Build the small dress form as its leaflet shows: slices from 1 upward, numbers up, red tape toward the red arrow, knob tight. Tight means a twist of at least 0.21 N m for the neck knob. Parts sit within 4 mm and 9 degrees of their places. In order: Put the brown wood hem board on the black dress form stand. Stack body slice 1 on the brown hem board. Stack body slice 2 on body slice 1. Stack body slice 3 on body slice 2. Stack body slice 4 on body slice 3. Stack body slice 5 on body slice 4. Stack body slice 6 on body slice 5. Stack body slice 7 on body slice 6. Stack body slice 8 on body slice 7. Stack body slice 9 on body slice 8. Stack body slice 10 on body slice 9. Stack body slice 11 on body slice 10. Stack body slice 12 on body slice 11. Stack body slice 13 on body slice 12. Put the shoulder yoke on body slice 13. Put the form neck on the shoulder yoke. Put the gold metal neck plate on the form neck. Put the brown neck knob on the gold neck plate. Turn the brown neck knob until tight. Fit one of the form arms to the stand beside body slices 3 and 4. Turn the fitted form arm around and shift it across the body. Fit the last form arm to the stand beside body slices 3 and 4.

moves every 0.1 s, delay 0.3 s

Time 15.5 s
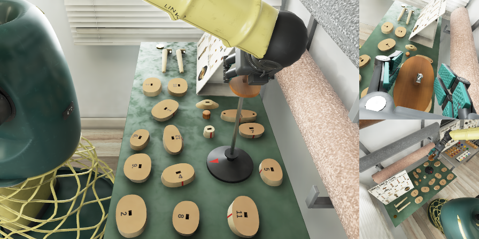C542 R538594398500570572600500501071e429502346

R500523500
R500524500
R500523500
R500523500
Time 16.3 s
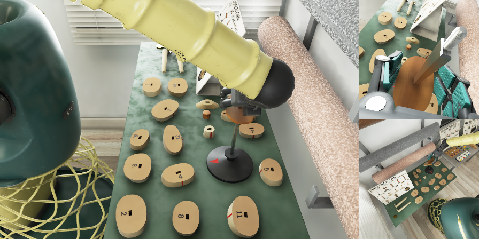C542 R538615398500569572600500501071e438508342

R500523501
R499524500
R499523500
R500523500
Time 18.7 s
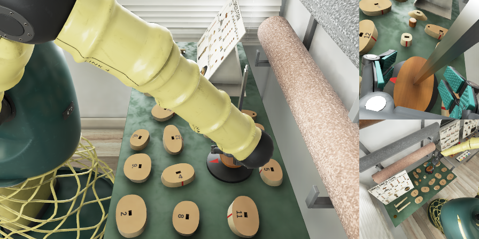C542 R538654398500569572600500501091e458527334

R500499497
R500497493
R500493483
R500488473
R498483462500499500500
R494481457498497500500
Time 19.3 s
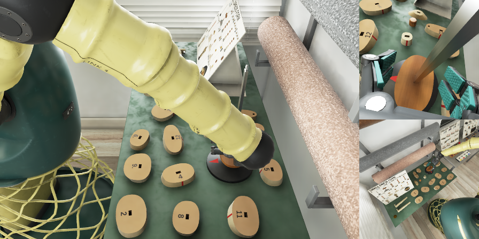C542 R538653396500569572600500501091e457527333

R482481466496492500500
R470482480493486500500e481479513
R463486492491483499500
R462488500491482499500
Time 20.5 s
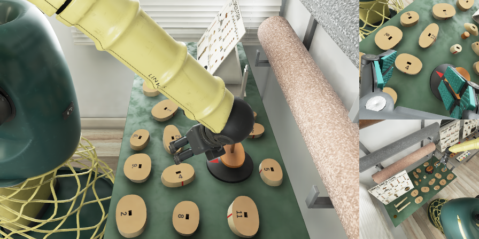C542 R507637379475584547588500548091e434506343

R480498519497482498500
R482498521498482498500
R484498521498481499500
R486499522499481499500
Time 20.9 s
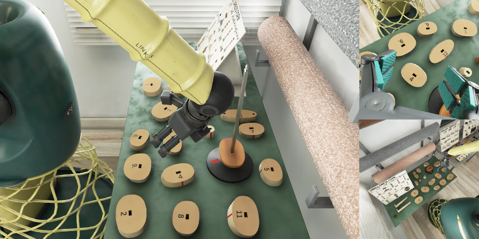C542 R496635386468588534572500570091e429501351

R488499524500482499500
R490500525500482499500
R492500526500482500500
R493501526500482500500
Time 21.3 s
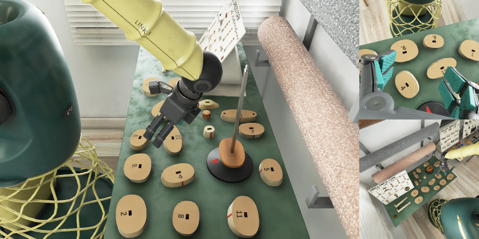C542 R489635395462590521550500587091e427499358

R494501526500482500500
R495502526500481501500
R495503527500481501500
R495504527501482502500
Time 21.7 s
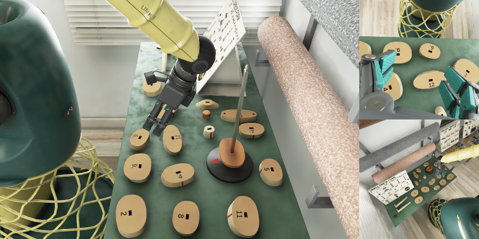C542 R485635406459591510524500597091e429499365

R496504526501482502500
R497505526500482502500
R498507526499482503500
R498508526499483504500
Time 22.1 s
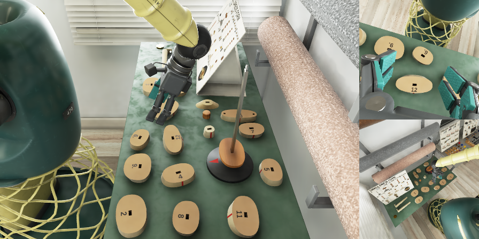C542 R483636417456590498496500600091e434501372

R499509525499483505500
R500510524499483505500e521515521
R500511523497483505500e527520515
R501513522496483506500e532524512
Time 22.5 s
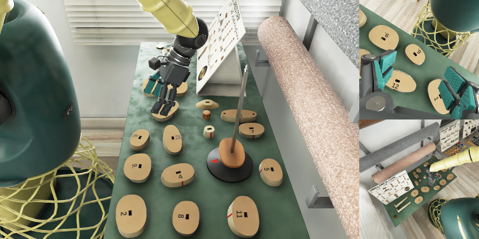C542 R482639428455588485469501595091e440505382

R503515522496483507500e530526518
R503517522495484507500e531530520
R503518522494484507500e536536514
R504521520494484507500e541543509
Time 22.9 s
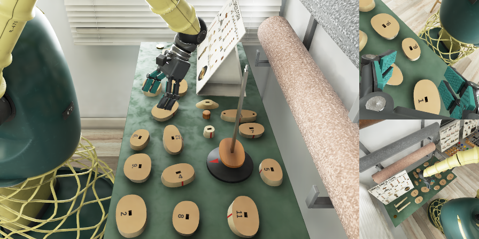C542 R482643438453583469446501584091e451513389

R505527520494484506500e545552507
R505533521494486505500e546559506
R504531515496491503500e538553501
R503526508e527540495
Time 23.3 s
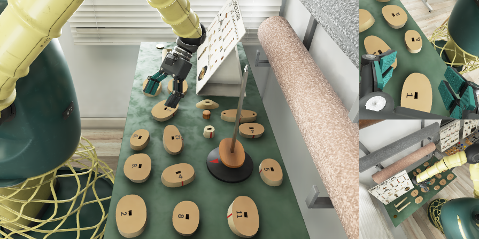C542 R484651447455575452427500568091e467529396

R501517503e515523496
R500510501e506510499
R500505500
hold
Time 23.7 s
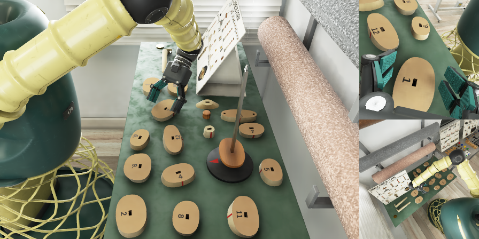C542 R486664454458569441418500557091e483550397

R500500500
hold
R499500500500500500474
hold
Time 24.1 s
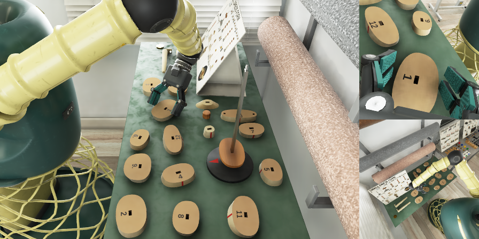C542 R486667454459570441418500557091e484553396

R500499500
hold
hold
hold
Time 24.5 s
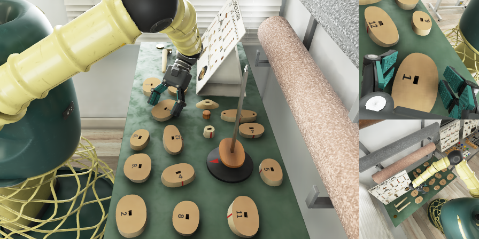C542 R486667454459570441418500557080e484553396

R500493499
R499485498
R499475497
R499466495500502500500e491481486
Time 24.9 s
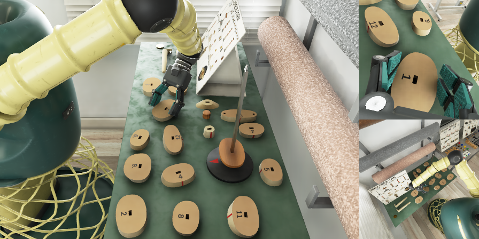C542 R486666454459570441418500558076e484553396

R501457490500507500500e489478476
R502452485499512500500e487475469
R502452484499516501500
R503454484500518501500
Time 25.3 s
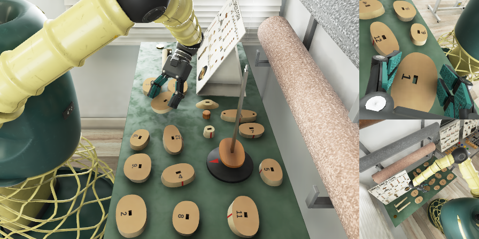C542 R486654453458570442420500559076e481546393

R504458484500519501500
R504460484499519501500e485482469
R504461485499519501500e485484469
R504462486500518500500e483483470
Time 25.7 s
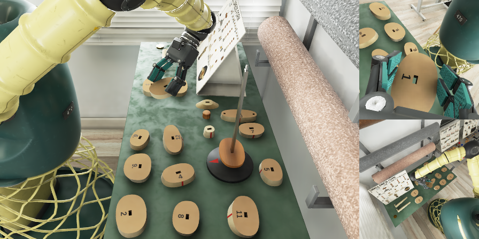C542 R487634446445570454436500577076e475535379

R504463485500518500500e482484472
R504464486500518501500
R505466486500519501500
R506468486500519500500
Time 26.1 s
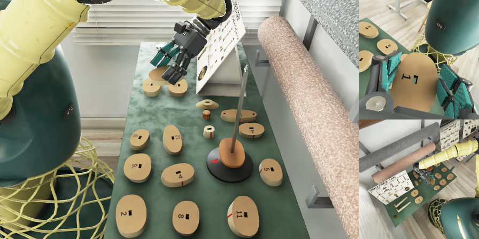C542 R488617439435570471459500591076e467527366

R507469485500518500500
R508471485500518500500e483491476
R510473486500518501500
R511474486500518501500
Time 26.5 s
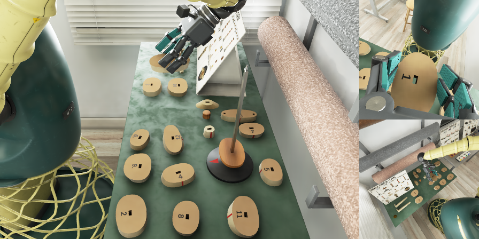C542 R491603433429570491487500599076e458521355

R511476486500518500500
R511477486500518500500
R513480485500518500500
R515482485500519500500
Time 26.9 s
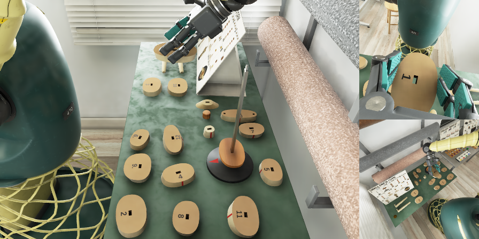C542 R495591427429569510514500599076e451517346

R515484486500519500500
R516485486500518500500
R517487485500518500500e488498484
R518489486500518500500
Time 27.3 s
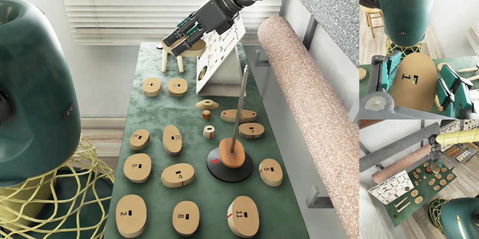C542 R501583420434569530541500591076e443513338

R518490485500518500500
R519491486500519499500
R520492487500519499500
R519492486500518500500
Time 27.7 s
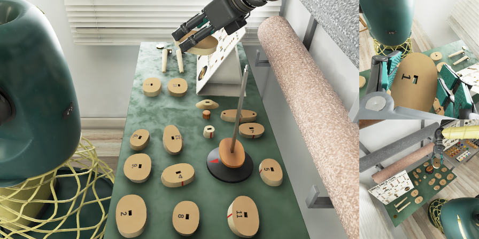C542 R508577414444569546564500577076e438512332

R520493486500518500500
R520494487500519500500
R520494487499519500500
R521495487499518499500
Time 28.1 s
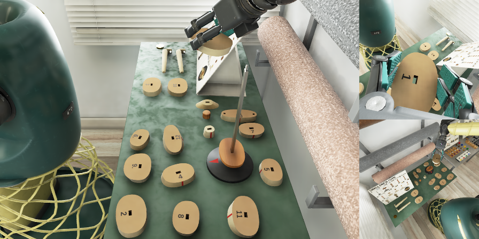C542 R517574408459569559582500557076e432510328

R522497488500518499500
R523500489500519500500
R524506492500519500500e495498499
R525512495500518499500
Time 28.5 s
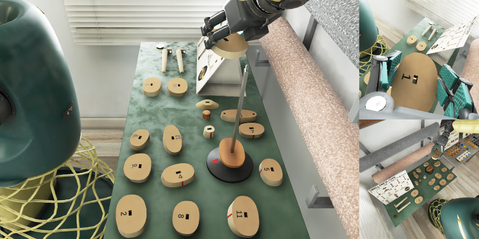C542 R526572402477570568595500532076e427509327

R520515496500514499500
R512514497499509500500
R505511499499504500500
R501508501
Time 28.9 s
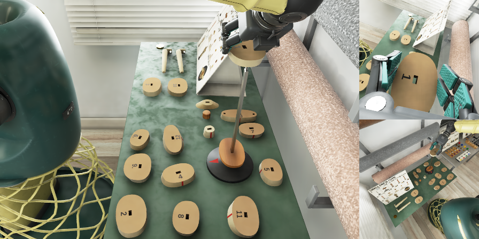C542 R536575398496569572600500506076e426508326

hold
hold
R500500501
hold
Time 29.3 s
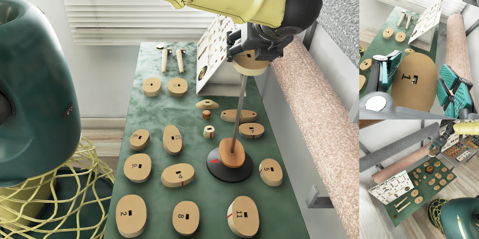C542 R538579398500570572600500501076e426508327

hold
hold
hold
R500501500
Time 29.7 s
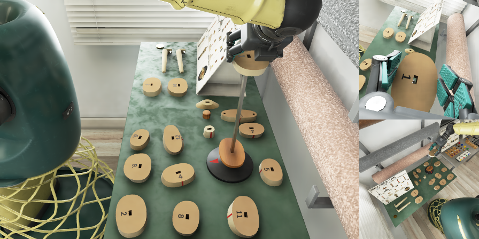C542 R538579398499570572600500501076e426508327

hold
R500502501
R500502501
R500503501
R500504500
R499504500
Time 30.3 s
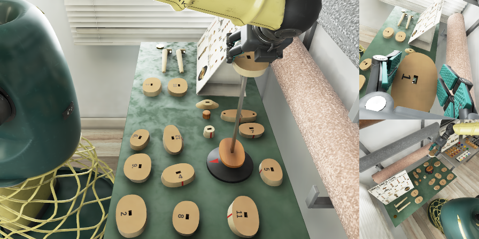C542 R538580398499570572600500501076e427508327

R499504500
R500504501
R500504501
R500503501
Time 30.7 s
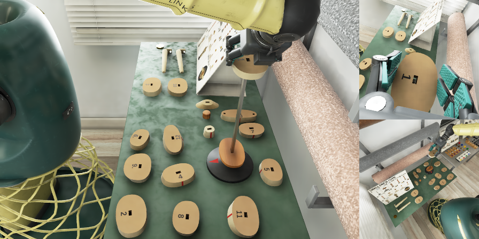C542 R538582398499570572600500501076e427508327

R500502500
R500502500
R500502500
R500502500
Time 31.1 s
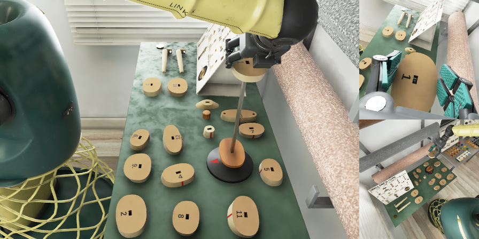C542 R538583398499570572600500501076e427509327

R500503501
R500504501
R500504501
R500504500
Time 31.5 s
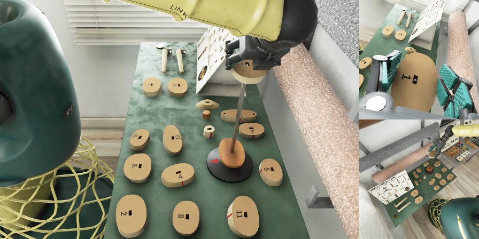C542 R538585398499570572600500501076e428509326

R500505500
R500505500
R499504501
R499502501
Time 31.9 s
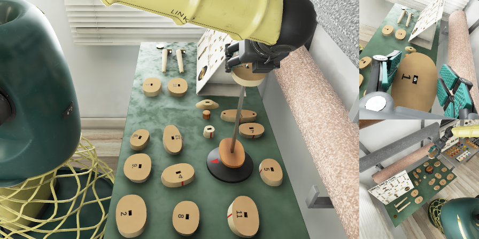C542 R539586398499570572600500501076e428509326

hold
hold
R500503500
R500507501
R500511501
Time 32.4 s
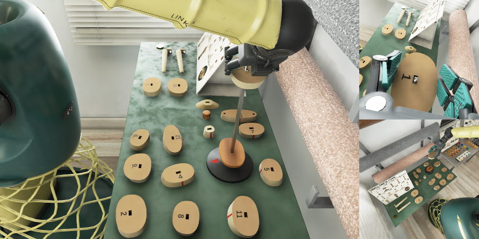C542 R538588398500570572600500501076e429510326

R500515501
R500521500
R500527500
R500529500
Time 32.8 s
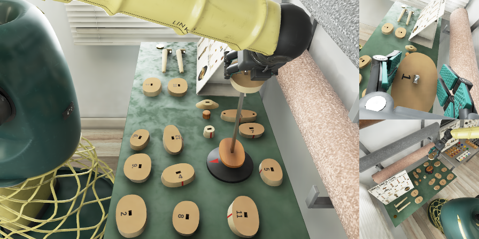C542 R538591398499570572600500501076e430510326

R500529500
R500529501
R499530501
R500530501e511512492
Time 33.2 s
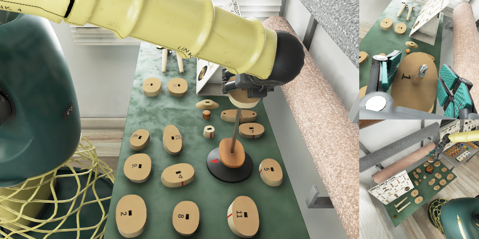C542 R538603398499570572600500501076e433513324

R500529501
R500529501
R500529501
R500529500
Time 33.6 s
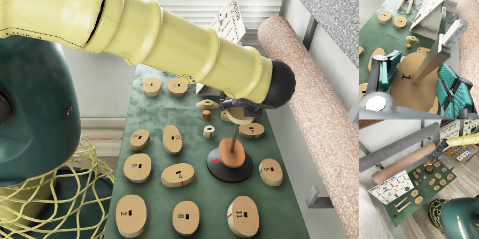C542 R539616398499570572600500501076e438518321

R500529500
R499529500
R499529500
R500529500
